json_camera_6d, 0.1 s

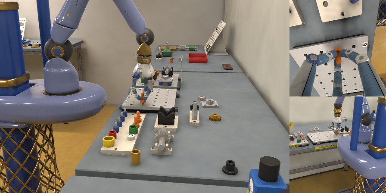R -8 0 1323, -4 95 32, -67 -26 69, 10, tips 0 -11 146, 12 7 148, -13 7 148. Base. Camera 446, -1 -95 -30
{"arm": {"position": [-0.008, 0.000, 1.323], "rotation": [-0.742, 0.186, -0.645, -0.670, -0.262, 0.695], "gripper": 0.010, "thumb": [0.000, -0.011, 0.146], "index": [0.012, 0.007, 0.148], "middle": [-0.013, 0.007, 0.148]}, "base": [0.000, 0.000, 0.000]}

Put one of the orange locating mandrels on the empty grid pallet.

{"arm": {"position": [-0.008, 0.004, 1.324], "rotation": [-0.741, 0.187, -0.645, -0.670, -0.262, 0.695], "gripper": 0.000, "thumb": [0.000, 0.004, 0.138], "index": [-0.010, -0.006, 0.133], "middle": [0.009, -0.005, 0.133]}, "base": [0.000, 0.000, 0.000]}
